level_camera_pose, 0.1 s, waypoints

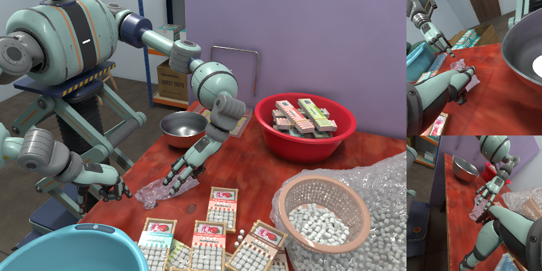R -233 539 528, -2 100 -2, 87 3 49, 66, tips 16 -7 124, 15 104 124, 6 44 75, -10 40 66. L -10 580 661, 11 99 4, 87 -12 48, 0, tips 56 -103 75, 27 -145 95, 6 -40 64, -17 -146 97. Camera 575, 0 55 83, 100 0 0
R442635382498600498587503549066t500500500i500500500m500500500r500500500 L498645415511599504587488548000t500500500i500500500m500500500r500500500

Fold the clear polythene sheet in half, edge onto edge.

R447632384504600502587496549041t499518500i500484501r500500501 L498645415513599505587487548001t501500500i500502502m500501500r500502502
